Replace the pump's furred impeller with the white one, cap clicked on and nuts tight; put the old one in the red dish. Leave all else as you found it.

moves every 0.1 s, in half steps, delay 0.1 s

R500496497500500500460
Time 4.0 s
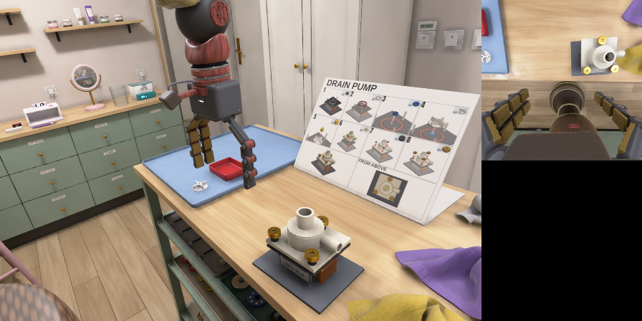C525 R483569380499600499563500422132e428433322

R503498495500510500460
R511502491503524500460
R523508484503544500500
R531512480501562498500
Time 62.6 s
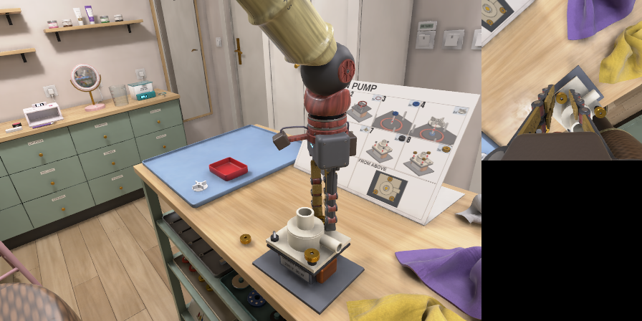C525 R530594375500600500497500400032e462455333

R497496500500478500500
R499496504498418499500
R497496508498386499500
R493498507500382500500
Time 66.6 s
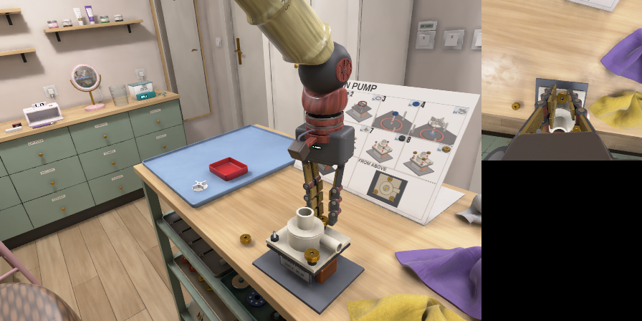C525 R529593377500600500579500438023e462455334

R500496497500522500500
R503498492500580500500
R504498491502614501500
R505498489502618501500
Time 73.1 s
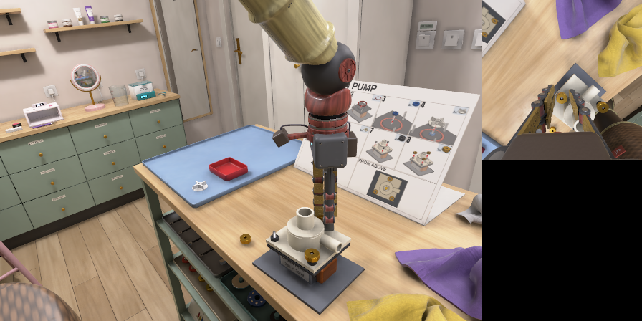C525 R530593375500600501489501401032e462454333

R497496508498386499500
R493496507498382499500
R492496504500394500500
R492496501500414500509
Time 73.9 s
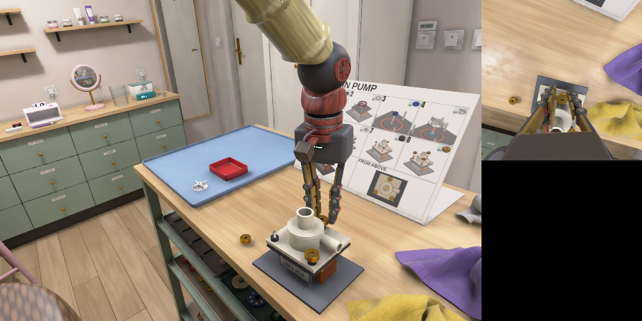C525 R529593378500600501585500447025e462454334

R506498492500614503500
R505498489500618503500
R502496490500604500500
R500496490500586500486
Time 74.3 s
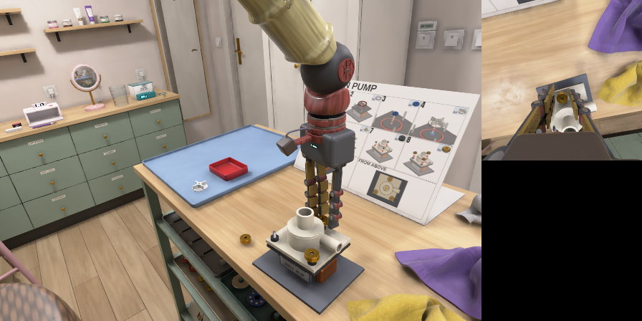C525 R530593376500600500534500406032e463455333

R497496493500564500500
R499496494500538500500
R499498502500478500500
R498498506500420500500
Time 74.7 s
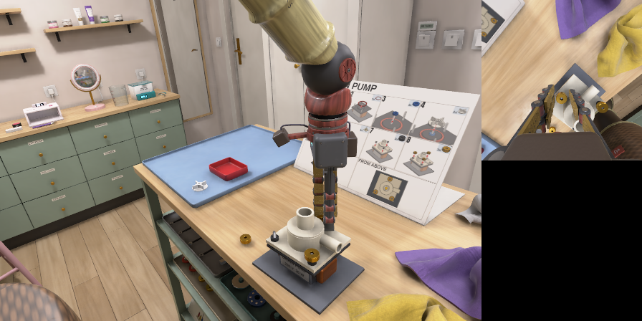C525 R530593375500600500489500401032e462454333

R496496509500386500500
R494496508501382498500
R494496505501396498500
R493496503500414500509
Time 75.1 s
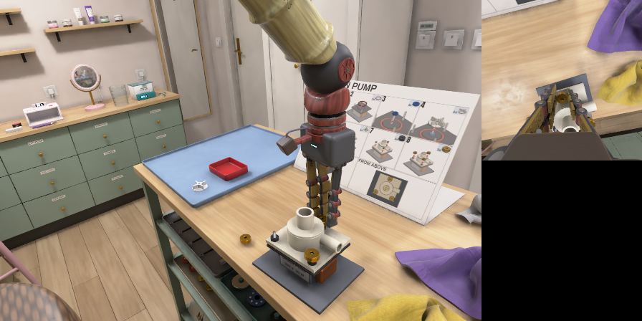C525 R530593377500600500551500414023e462455334

R494496501498436499500
R496496499500462500500
R501496496500522500500
R505496493500582500500
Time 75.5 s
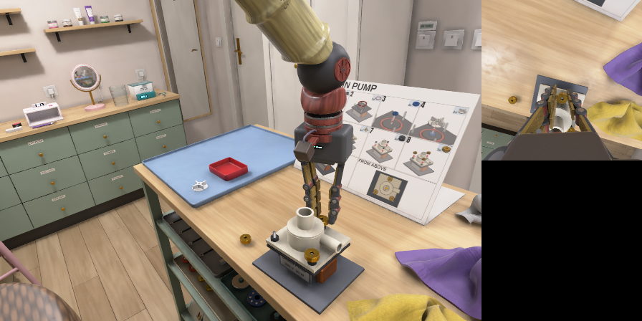C525 R529593378500600500585500447023e462454334

R504496491500614500500
R504498491502618501500
R502498490502604501500
R501498491502586501486
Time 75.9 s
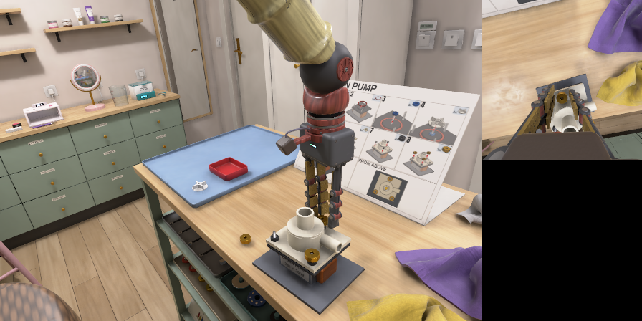C525 R530593377500600500543500410032e462455334

R499496492500564500500
R497496493500538500500
R497496500500478500500
R498496506500420500500
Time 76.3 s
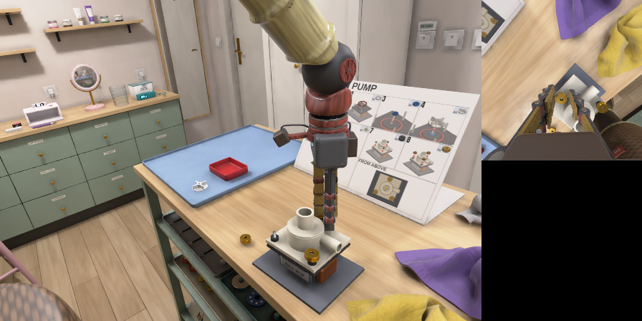C525 R530593375500600500487500401029e462454333

R495498507498386499500
R493498507498380499500
R492498504500394500492
R492498501500414500514
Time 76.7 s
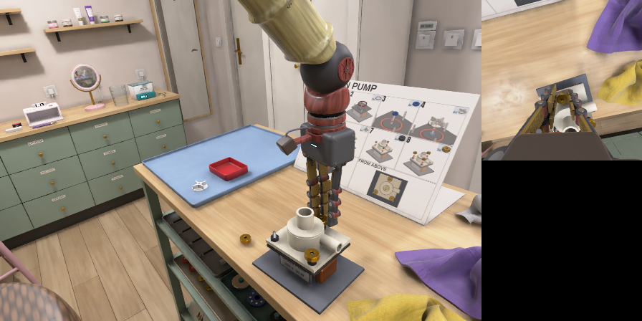C525 R530593377500600500551500414023e462455334

R493498500500436500509
R494498498500452500500
R495498497500474500500
R498498496500490500500
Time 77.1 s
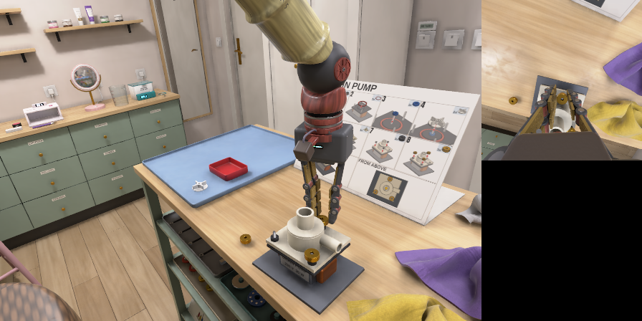C525 R529593378500600500585500448024e462454334

hold
hold
hold
hold
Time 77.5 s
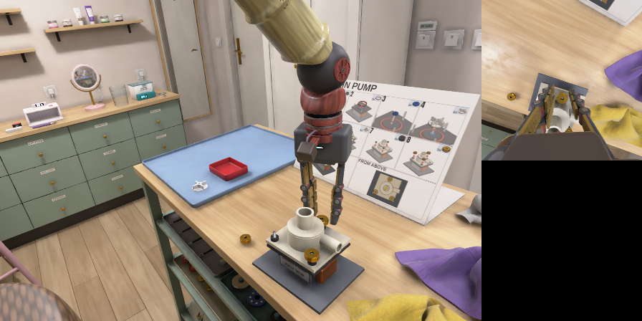C525 R529593378500600500588500452032e462455334

R503496495500546500500
R506496492500594500500
R507496490502620501500
R504496491502618501500
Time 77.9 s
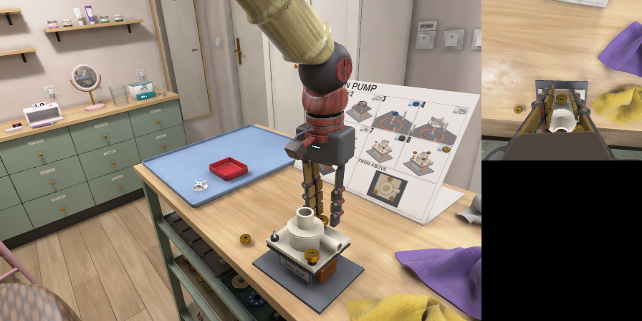C525 R530593377500600500561500421032e462455334

R501496491502604501500
R499496492500586500486
R499496492500564500500
R499496494500538500500
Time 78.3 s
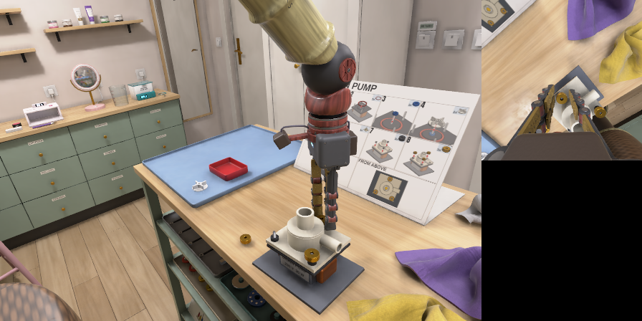C525 R530593375500600500497500400032e462455333

R497498500500478500500
R498498506500420500500
R496498509500386500500
R495496507500382500500
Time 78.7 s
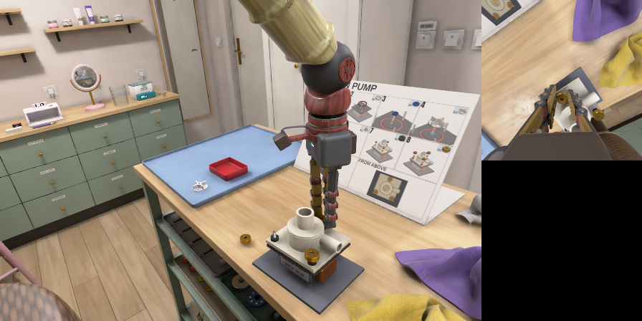C525 R530593376500600500522500402024e462455333

R494496505498396499500
R493496503500414497508
R494496501501436498500
R496496499500462500500
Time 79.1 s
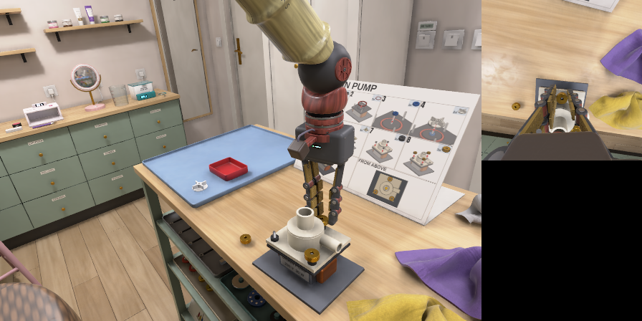C525 R529593378500600500579500439024e462455334

R501496496500522500500
R505498493500580500500
R506498492502614501500
R504498491502618501500
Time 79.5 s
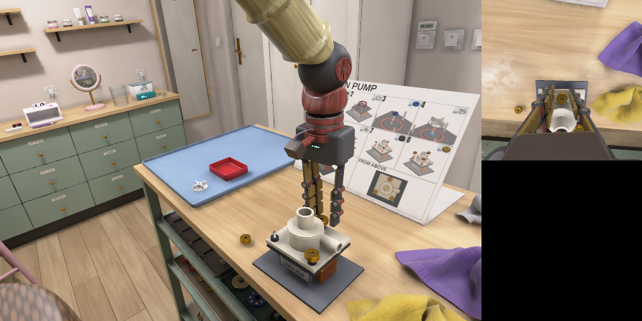C525 R530593377500600500561500421032e462455334

R502496490502604501500
R500496490502586501486
R499496492500564500500
R499496494500538500500
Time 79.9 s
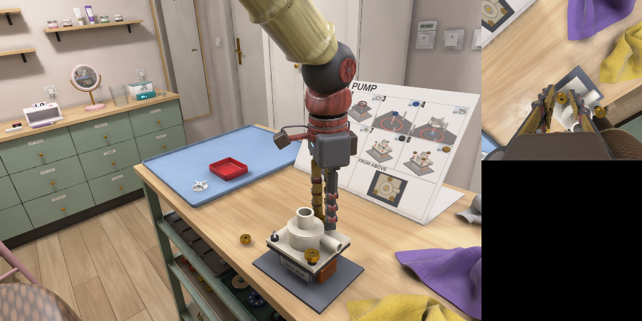C525 R530593375500600501497501400032e462455333

R497496500500478500500
R498496506500420500500
R496498509498386499500
R494498508498382499500
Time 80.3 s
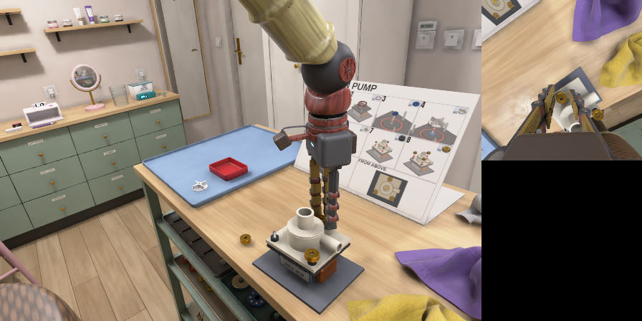C525 R530593376500600500512500401032e462455333

R494498505500396500500
R495496504500414500515
R494496501500436500506
R496496499501462498500
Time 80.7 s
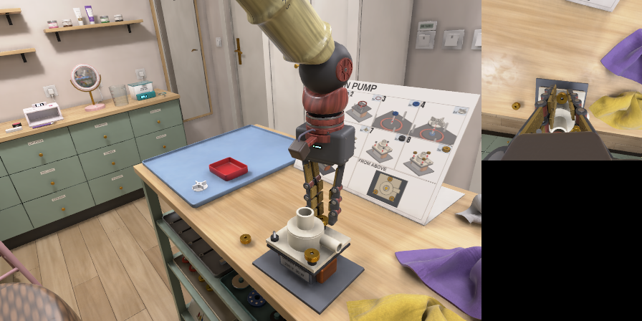C525 R529593378500600500579500439023e462455334

R501496496500522500500
R505496493500580500500
R506496492502614501500
R504498491502620501500
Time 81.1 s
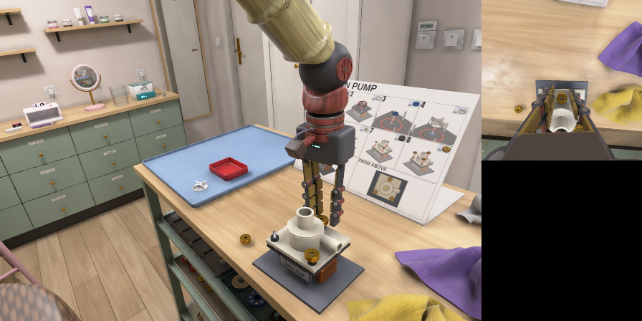C525 R530593377500600500569500428032e462455334

R501496488502604501500
R500496490500586500486
R499496492500564500500
R498498496500538500500
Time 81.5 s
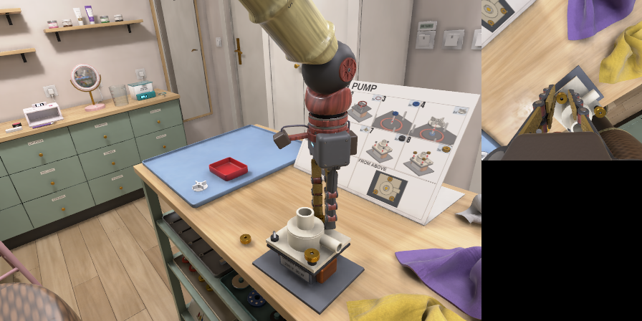C525 R530593375500600500497500400025e462455333

R498498499500478500500
R498498503500418500500
R495498507498386499492
R494498505498380499500
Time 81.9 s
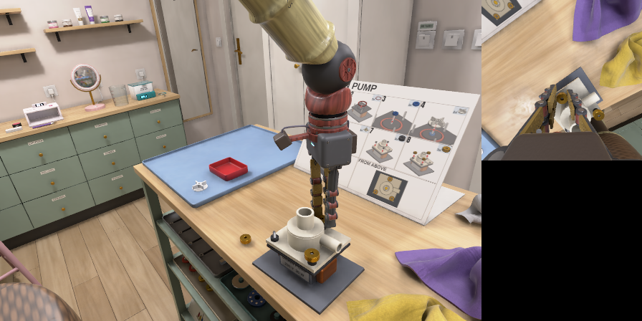C525 R530593376500600500522501402023e462455333

R492498504498394499500
R493498503500414500514
R494498501500436500509
R497498498500462500500
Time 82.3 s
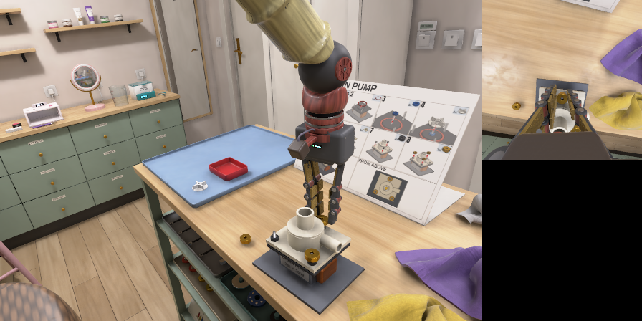C525 R529593378500600501579500438023e462455334

R501498496500522500500
R504498491500580500500
R505496489500614500500
R505496489502618501500
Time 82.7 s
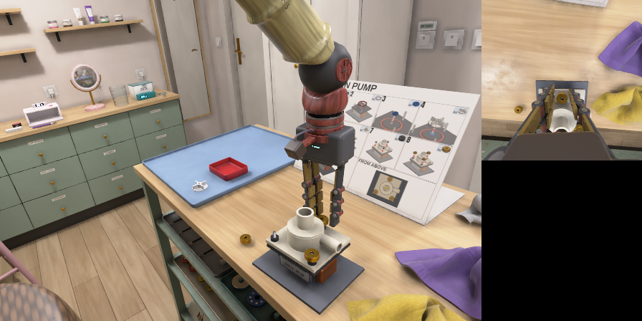C525 R530593377500600500561500421032e462455334

R501496491502604501500
R500496493502586501486
R499496494500564500500
R499496494500538500500
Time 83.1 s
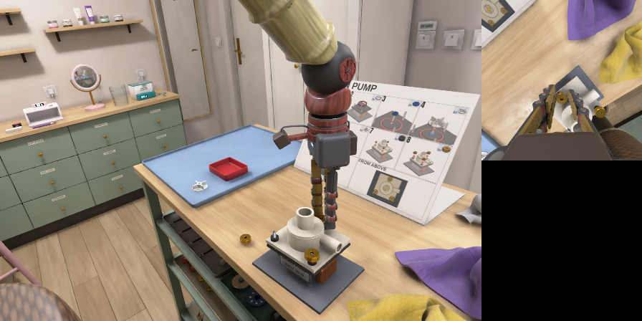C525 R530593376500600501497501400025e462455333

R498498499500478500500
R498498503500420500500
R495498507498386499500
R493498507498380499492
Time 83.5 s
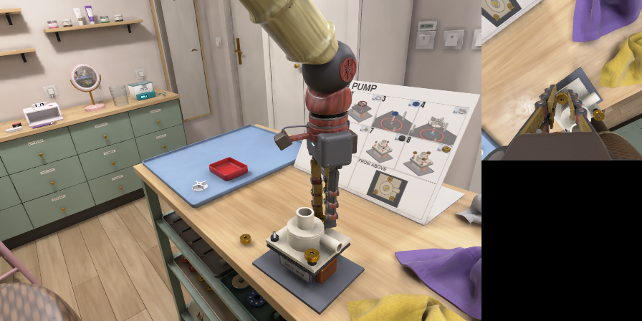C525 R530593376500600501521501402023e462455333

R492498504498392499500
R492498501500412500514
R493498500500434500509
R495498497500460500500
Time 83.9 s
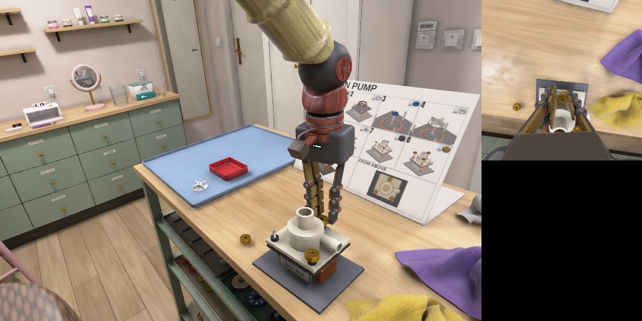C525 R529593378500600501578500438023e462455334

R499498494499518502500
R502498490499578502500
R504498488500614500500
R505496489500618500500
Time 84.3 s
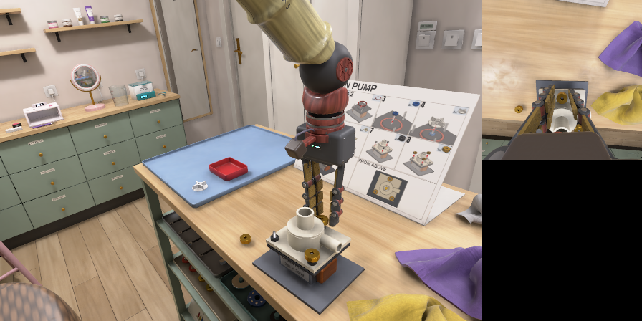C525 R530593377500600500561500421032e462455334

R502496490502604501500
R501496491502586501486
R497496493500564500500
R498496496500538500500
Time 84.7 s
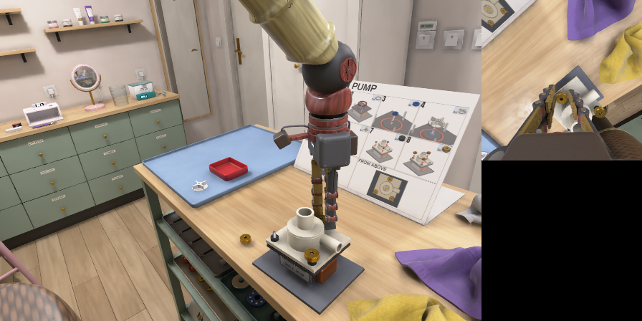C525 R530593376500600500503500400029e462455333

R498498499500478500500
R499498504500420500500
R497498508498386499492
R495498507498380499500
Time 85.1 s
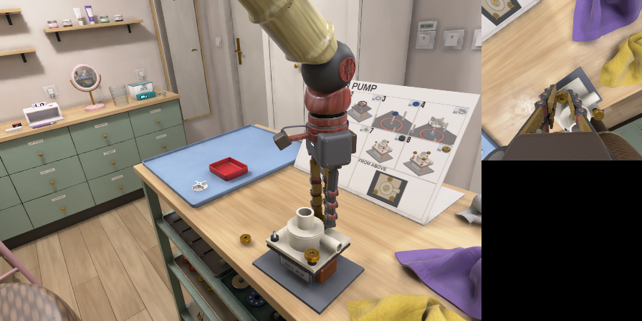C525 R530593376500600500522500402023e462455333

R494498505500396500500
R493498503500414500515
R494498501500436500509
R496498499500454500500
